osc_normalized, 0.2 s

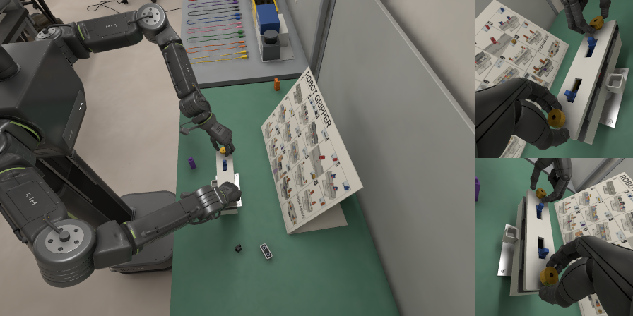R 555 -221 126, -1 -3 -100, 55 83 -3, 25, tips 12 20 104, 20 58 105, 5 58 104, -9 36 47, -18 35 43. L 549 -21 125, -2 1 -100, -84 55 2, 27, tips 13 -20 104, 21 -59 105, 6 -60 105, -8 -34 52, -18 -33 48. Base. Camera 614 -592 912, -2 56 -83, 100 -7 -7

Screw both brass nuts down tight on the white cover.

[0.002, 0.002, 0.003, 0.003, 0.013, 0.669, 0.37, 0.000, 0.000, 0.000, 0.000, 0.000, 0.000, 0.000, 0.000, 0.000, 0.000, 0.000, 0.000, 0.000, 0.000, 0.000, 0.005, 0.001, 0.000, -0.006, -0.001, 0.668, 0.33, 0.000, 0.000, 0.000, 0.000, 0.000, 0.000, 0.000, 0.000, 0.000, 0.001, -0.001, 0.007, 0.000, 0.000, 0.000, 0.000, 0.000, 0.000]
